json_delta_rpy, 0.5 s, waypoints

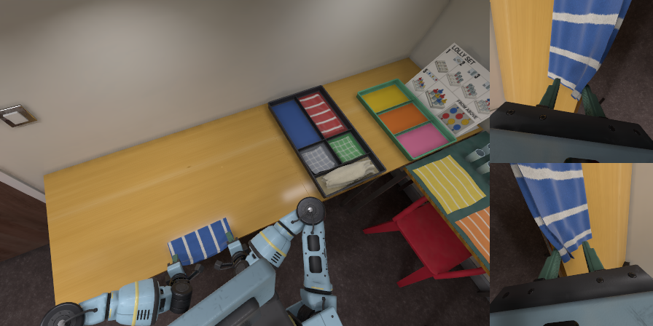R 448 -121 852, 74 0 -67, 67 0 74, 42. L 450 106 851, 64 0 -76, -76 0 -64, 42. Base. Camera 253 -52 1943, 41 -22 -89, -41 -91 4

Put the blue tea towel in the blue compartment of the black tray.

{"right": {"position": {"x": -3.5, "y": 0.3, "z": -4.9}, "rotation": {"roll": 0.1, "pitch": 2.8, "yaw": 0.0}, "grip": 0.22}, "left": {"position": {"x": -5.1, "y": 0.7, "z": -4.4}, "rotation": {"roll": 0.0, "pitch": 0.0, "yaw": -0.5}, "grip": 0.22}}
